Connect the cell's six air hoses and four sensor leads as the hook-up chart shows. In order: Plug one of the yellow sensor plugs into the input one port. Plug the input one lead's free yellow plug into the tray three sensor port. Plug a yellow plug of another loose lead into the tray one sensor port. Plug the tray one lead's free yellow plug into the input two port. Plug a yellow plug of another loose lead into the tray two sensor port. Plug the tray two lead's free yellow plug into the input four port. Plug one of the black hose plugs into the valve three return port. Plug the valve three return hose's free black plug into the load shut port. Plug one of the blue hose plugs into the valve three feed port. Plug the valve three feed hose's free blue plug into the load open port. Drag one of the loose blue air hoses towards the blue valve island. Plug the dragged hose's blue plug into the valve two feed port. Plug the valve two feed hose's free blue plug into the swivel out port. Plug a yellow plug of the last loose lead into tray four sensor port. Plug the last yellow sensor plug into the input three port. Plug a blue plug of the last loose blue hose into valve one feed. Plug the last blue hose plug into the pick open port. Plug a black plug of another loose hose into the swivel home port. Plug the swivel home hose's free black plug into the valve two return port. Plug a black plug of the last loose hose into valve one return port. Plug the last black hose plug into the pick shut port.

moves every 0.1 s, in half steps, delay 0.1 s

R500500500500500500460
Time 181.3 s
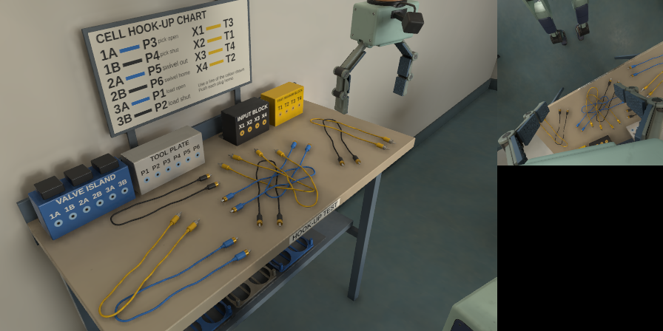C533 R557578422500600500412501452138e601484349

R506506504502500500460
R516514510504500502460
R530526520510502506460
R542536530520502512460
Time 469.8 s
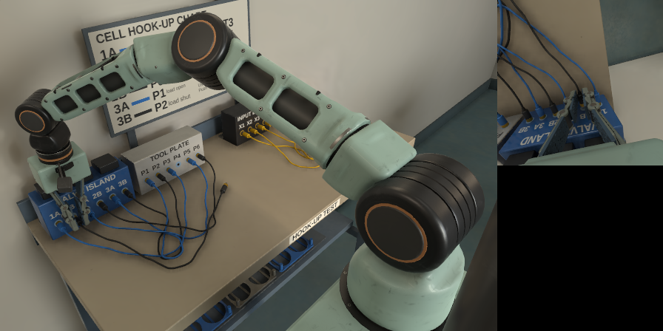C533 R397641416492599509429501430012e484543394

R486500512
R484500516
R482500516
R480502518
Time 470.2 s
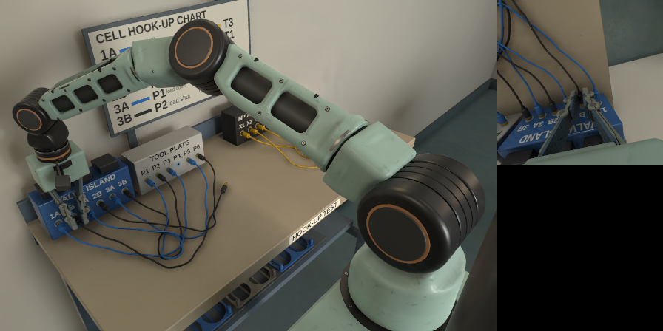C533 R396641417493599508429501430012e483545393

R482500516
R484500516
R482500518
R480500520
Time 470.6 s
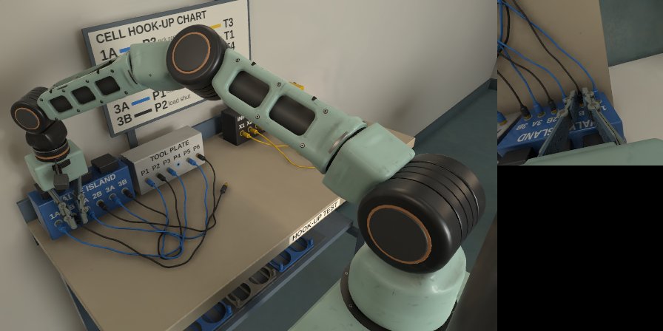C533 R396641417494600508429501430012e482547393

R478500522
R498504502500500500500
hold
hold
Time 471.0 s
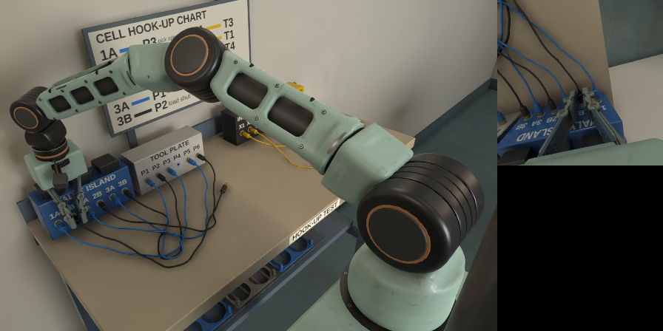C533 R396641418495600507428501430012e481548393

hold
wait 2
R500504500
hold
hold
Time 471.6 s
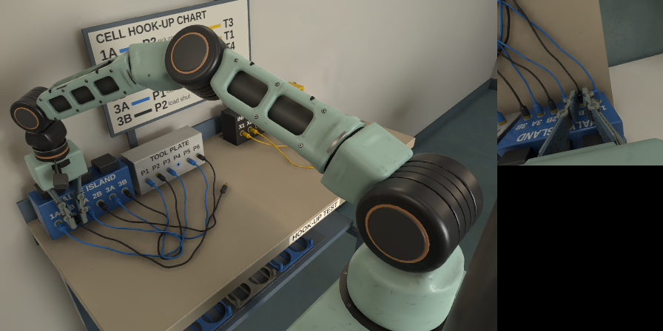C533 R396641418494600507429501430012e481547393

R500504498500500500512
hold
hold
hold
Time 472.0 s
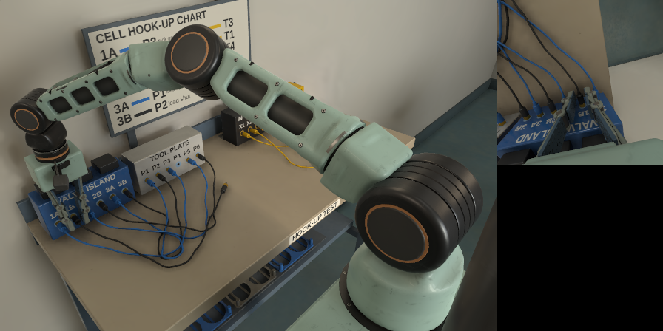C533 R396642417494600507429501430025e481547393

R502496500
R506482498
R512466494
R530450498500502500500
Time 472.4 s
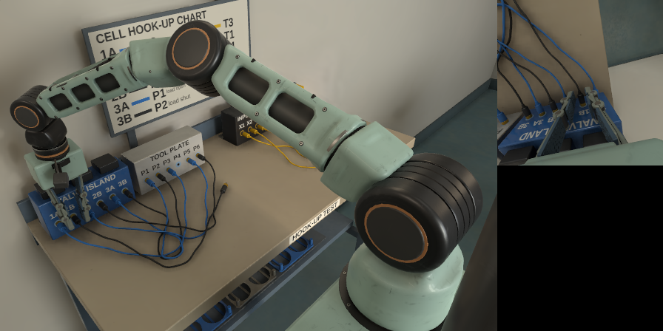C533 R396639417494600507428501430025e482545393

R552446508500506500503
R580454526502518502500
R598472540506530504500e582424518
R610488550508540504500
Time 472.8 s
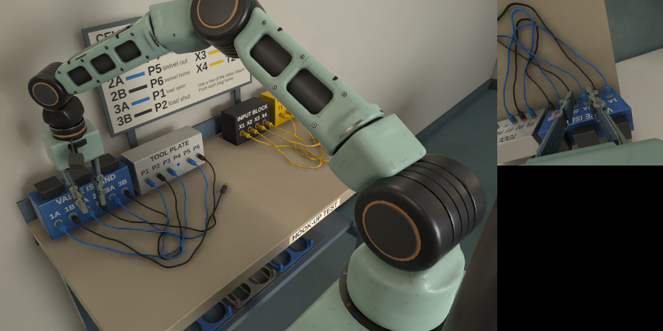C533 R410629420493599510422501437028e493531395

R610498552508544504500
R606500554508546504500
R610500556510546504500e554450488
R610502556510546502500e548458486
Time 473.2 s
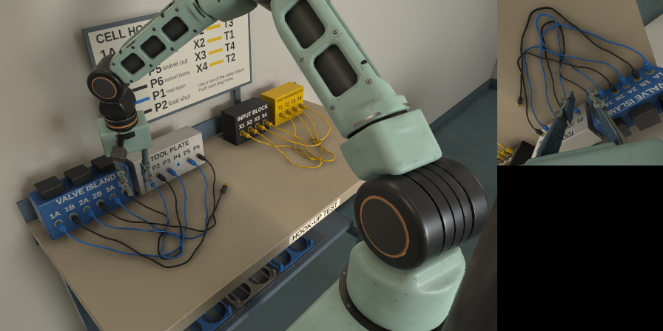C533 R434628432494598519406501466028e509517395

R610502556510546500500e538464482
R606502554512544500500e528470482
R604504552512544500500
R598506548510540498500
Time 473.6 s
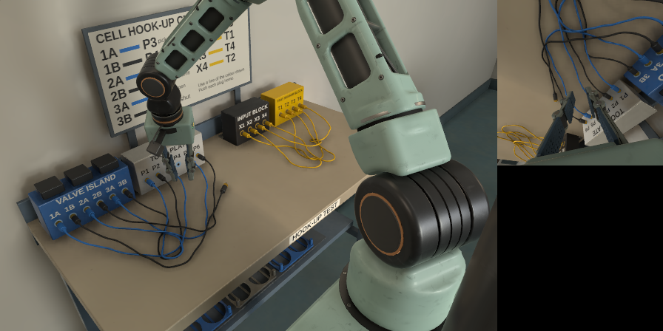C533 R458629444500596529400500500028e518508391

R582510542508532498500
R564518534506522498500
R552526524504514498500
R528528512502506498500
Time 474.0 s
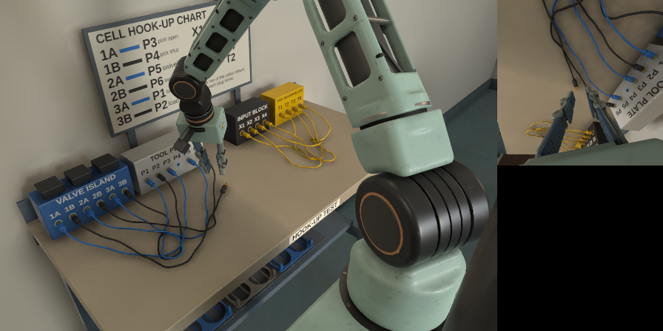C533 R475632452507594533402500522028e520506390

R508526504
R500516500
hold
R500500500500502500500
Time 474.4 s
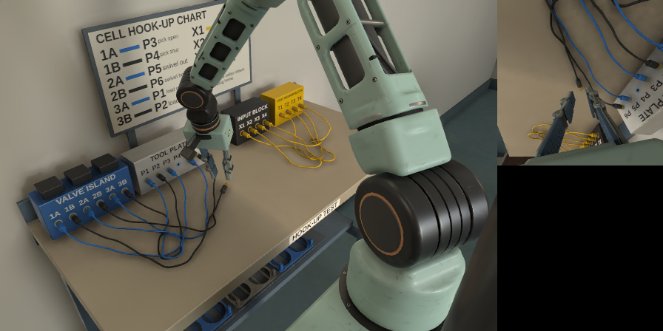C533 R477637453508594534403500523028e519508392

R500500500
R500504500500500500494
R502516500e500508510
R502530500
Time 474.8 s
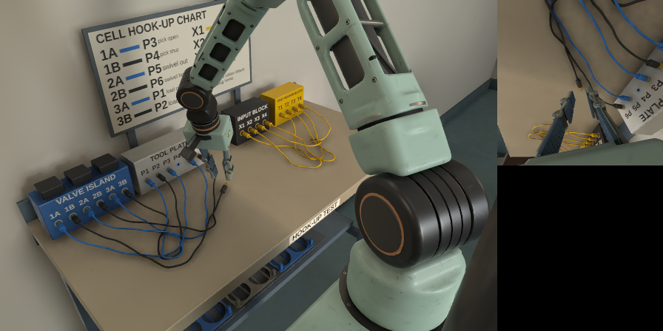C533 R477637453509594534403500524025e519508392

R502540502
R500546502
R500540500
R498530500
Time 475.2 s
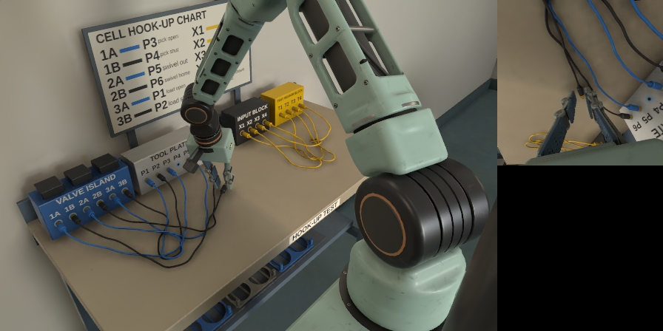C533 R478646454509594533403500524022e516512395

R500514500
R500504500
R500504500500498500490
R500504500500498500490
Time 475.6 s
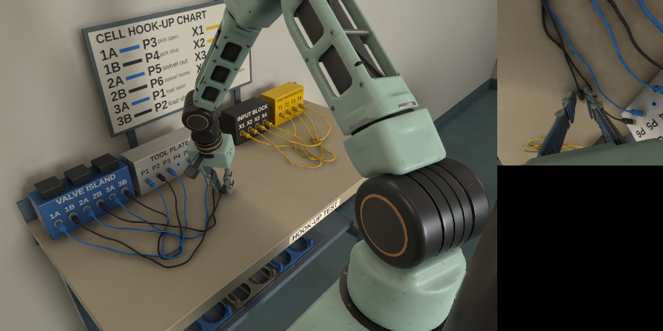C533 R477649454508594534403500524021e514514396

R500504500500500500490
R500502500500500500484
hold
R500502500
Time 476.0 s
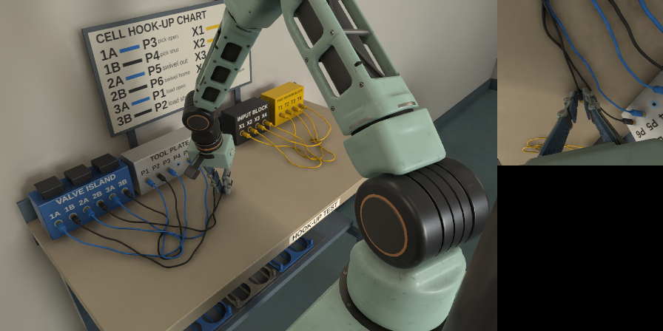C533 R478649454508594534403500523013e514514396

hold
hold
R500484500
R498466500500498500500
R496452502500484500500
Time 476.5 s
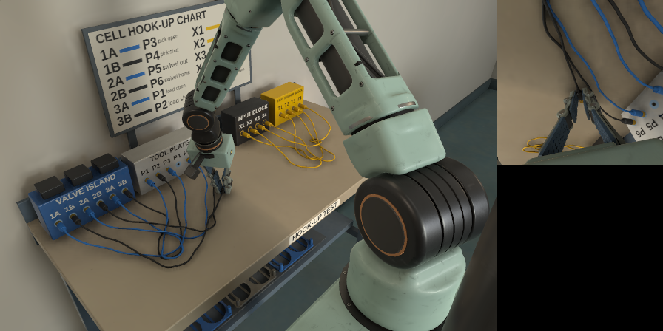C533 R477648454508594534403500523013e514513395

R492448504500468500500
R484450508500454500500e552476496
R474456512500444500500
R464468516500438500500
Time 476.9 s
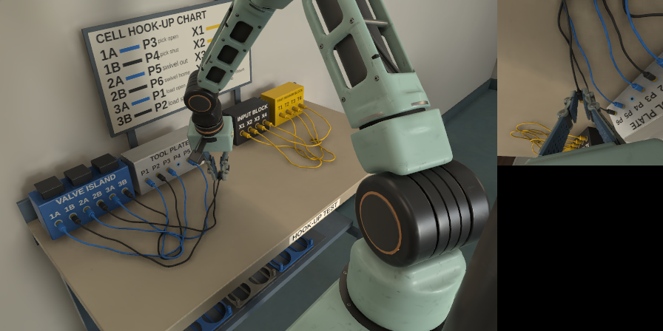C533 R475637454501594535400500501013e523507393

R456476518500438500500
R452488522498438500500
R452498522498440500500
R452508526500448502500
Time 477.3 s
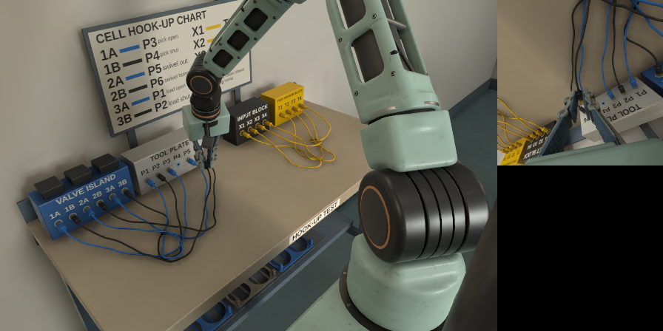C533 R466631458486594531410501456013e532510398

R454516528502458502500
R458528526502476500500e498552540
R466536524e482548532
R478534520e480532518
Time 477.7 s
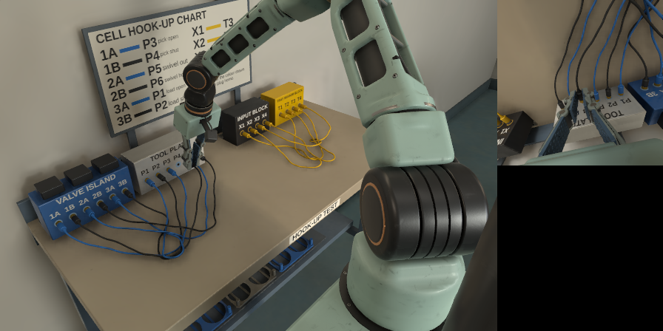C533 R457635464477594525428501431013e535521409

R486524514e484520510
R494512508e492508504
Re498502500
hold
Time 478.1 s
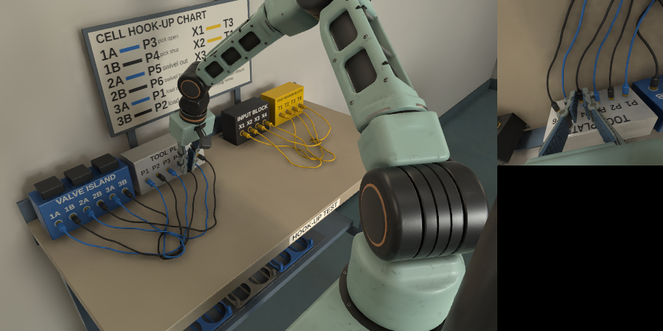C533 R453641467477594525428501431013e532526412

hold
hold
R498500502
R494500504
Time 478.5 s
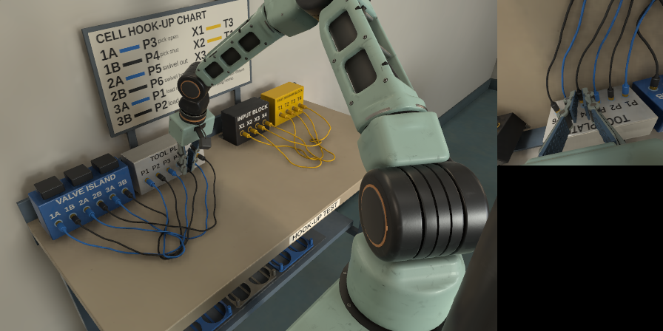C533 R453641467477594526428501431013e532526411

R492500506
R492500508
R492500508
R492500508
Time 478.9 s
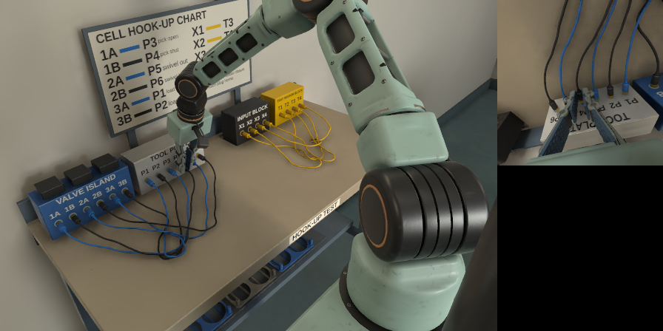C533 R452641469477594525428501431013e531528412

R490500510
R488500512
R486500514
R484500514
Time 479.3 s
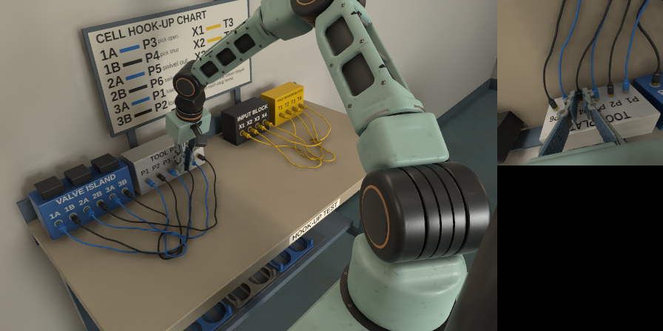C533 R451641469478594525427501431012e530529413

R482500516
R480500518
R482500516
R482498516
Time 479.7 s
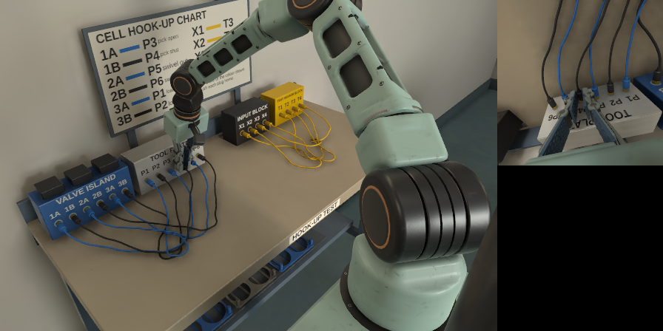C533 R450641470479595524427501431013e529531413

R482498518
R480498520504498506500
R478498522
R498504502500500500500
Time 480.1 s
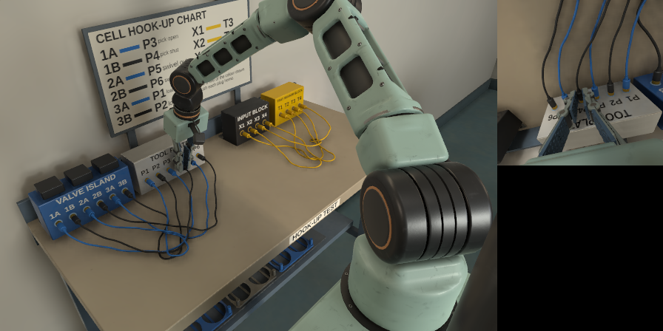C533 R450641471479595523428501431013e529532414

hold
hold
hold
hold
